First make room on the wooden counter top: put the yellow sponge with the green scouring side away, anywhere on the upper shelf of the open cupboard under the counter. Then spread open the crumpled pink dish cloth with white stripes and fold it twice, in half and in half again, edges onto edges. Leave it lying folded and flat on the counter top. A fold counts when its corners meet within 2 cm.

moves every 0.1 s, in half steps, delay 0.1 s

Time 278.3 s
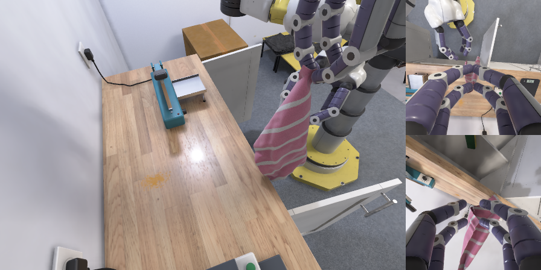C552 R562621359426547453565538434034t530470734i529529735m471529735r471471735e528573466 L555560333507600502537499407000t529507735i529489735m471488735r471512735e661514329

hold
hold
hold
hold
hold
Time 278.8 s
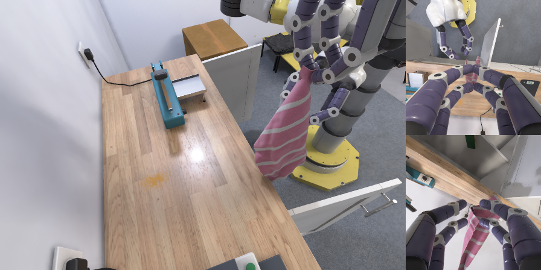C552 R562621359425547453565538434034t530470734i529529735m471529735r471471735e528573465 L555560333506600503538500408000t529507735i529489735m471488735r471512735e661514329

hold
hold
hold
hold
hold
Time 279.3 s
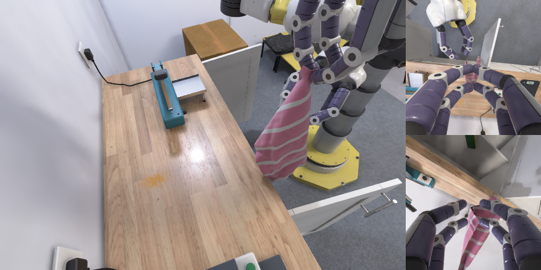C552 R562621359425547453565538434034t530470734i529529735m471529735r471471735e528573465 L555560333506600503538500408000t529507735i529489735m471488735r471512735e661514329

hold
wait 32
R499500499
R492500488
R484498477
R480498470
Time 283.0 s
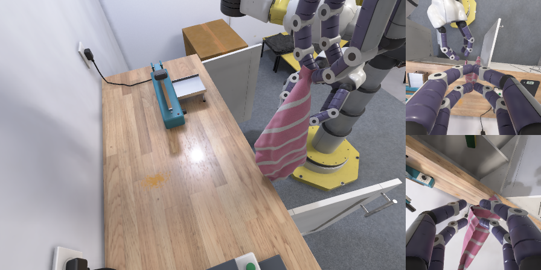C552 R561621357425547453565538434034t530470734i529529735m471529735r471471735e528573465 L555560333506600503538500408000t529507735i529489735m471488735r471512735e661514329

R481496468
R481496471
R482496475e500490503
R491498484e498492504 Le499500501
hold
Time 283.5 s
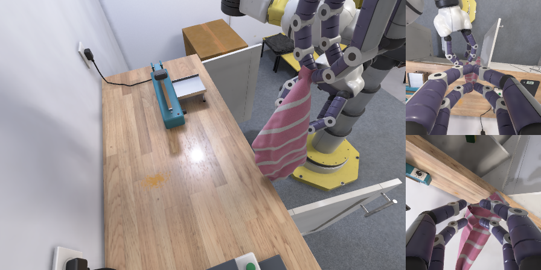C552 R555620350425547454565538434034t530470734i529529735m471529735r471471735e529572464 L555560333506600503538500408000t529507735i529489735m471488735r471512735e661515330

hold
hold
hold
R499500499
hold
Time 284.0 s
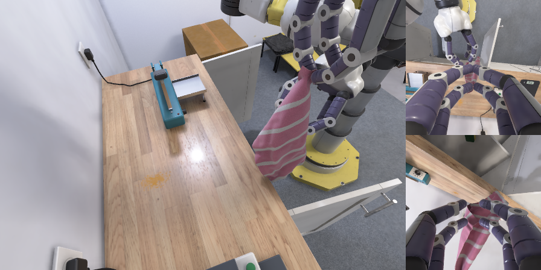C552 R555620349425547453565538434034t530470734i529529735m471529735r471471735e528572465 L555560333507600503538500408000t529507735i529489735m471488735r471512735e661514329

R499500499
hold
hold
hold
Rt500503500i500496500m500496500r500504500
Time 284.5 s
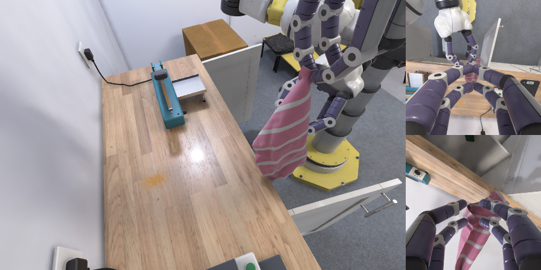C552 R555620349425547453565538434034t530470734i529529735m471529735r471471735e528572465 L555560333506600503538500408000t529507735i529489735m471488735r471512735e661514329

Rt500505500i500495500m500495500r500505500
Rt500505500i500495500m500495500r500505500
Rt500505500i500495500m500495500r500505500
Rt500505500i500495500m500495500r500505500
Rt500505500i500495500m500495500r500505500
